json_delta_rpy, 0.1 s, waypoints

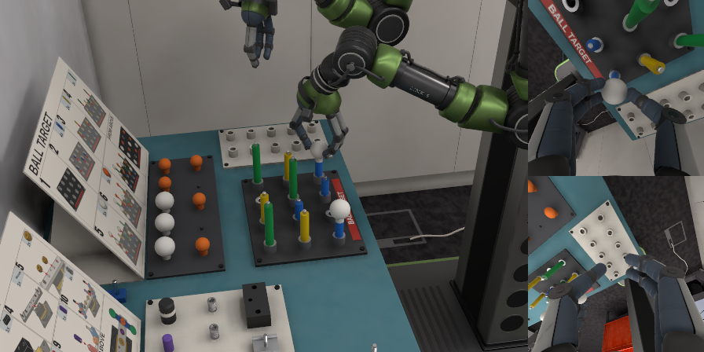R 497 -113 206, 0 0 -100, -45 -89 0, 26, tips 0 -22 146, 12 21 147, -12 21 147. L 401 97 93, 0 0 -100, 83 -56 0, 28, tips 0 22 144, 12 -23 146, -12 -24 146. Base. Camera 616 1215 843, -7 -81 -59, -99 12 -4

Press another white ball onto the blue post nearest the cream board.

{"right": {"position": {"x": 0.4, "y": 0.2, "z": -0.4}, "grip": 0.20, "thumb": {"thumb_x": 0.0, "thumb_y": 0.1, "thumb_z": 0.0}, "index": {"index_x": 0.0, "index_y": 0.3, "index_z": 0.1}, "middle": {"middle_x": 0.0, "middle_y": -0.1, "middle_z": 0.1}}, "left": {"position": {"x": -1.3, "y": 0.4, "z": -12.6}, "rotation": {"roll": 0.1, "pitch": 0.2, "yaw": 0.0}, "grip": 0.11, "thumb": {"thumb_x": 0.0, "thumb_y": -17.9, "thumb_z": -6.3}, "index": {"index_x": 0.0, "index_y": 15.4, "index_z": -4.7}, "middle": {"middle_x": 0.0, "middle_y": 15.8, "middle_z": -4.8}}, "base": {"forward": -0.2, "left": 0.2, "turn_left": 0.0}}
